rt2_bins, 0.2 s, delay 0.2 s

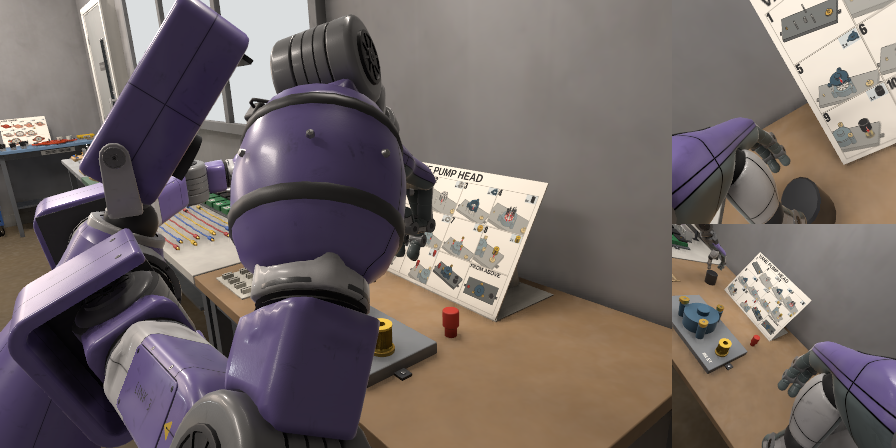R 332 -300 322, 0 0 -100, 91 42 0, 52, tips 15 13 124, 23 80 125, 6 81 125, -10 40 66. L 665 431 99, 0 0 -100, -97 -25 0, 54, tips 15 -12 124, 24 -81 126, 6 -81 126, -10 -40 66. Base. Camera 57 -718 517, 43 85 -30, 88 -47 -7

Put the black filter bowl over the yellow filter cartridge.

0 128 128 128 128 128 128 115 128 128 128 128 128 128 128 128 128 128 128 128 128 128 117 128 128 128 48 128 130 128 128 126 128 128 126 128 128 128 128 128 128 128
